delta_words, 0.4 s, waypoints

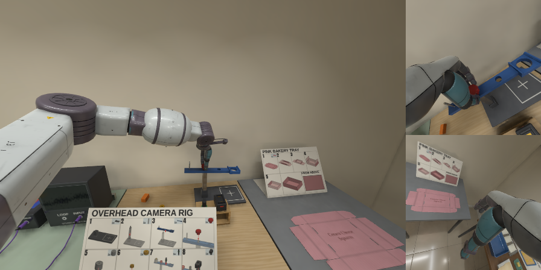R 755 205 98, 0 100 0, 41 0 91, 119, tips 21 -13 152, 30 130 154, 6 130 155. L 15 400 707, -3 100 -1, 5 -1 -100, 31, tips 22 -32 153, 29 -83 154, 5 -83 154. Base. Head 25 17. Camera 1451, 0 30 95, 100 0 0

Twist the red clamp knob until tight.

R right 1 down 1 tipaway 0 L up 1 near 1 tipnear 1 cw 36 tipright 1 close 15t500487497i500509498m500504499 B500500500
